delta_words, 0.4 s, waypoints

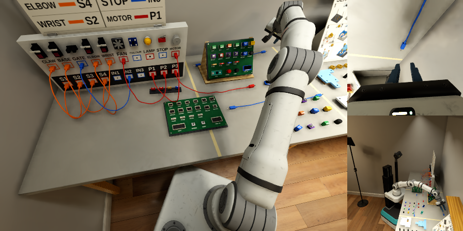R 546 410 786, 36 76 53, -69 -17 70, 28. Base. Head 21 56. Camera 498, 0 83 56, 100 0 0

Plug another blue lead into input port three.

R left 10 down 71 away 7 tipnear 1 cw 1 B500500500 E500500
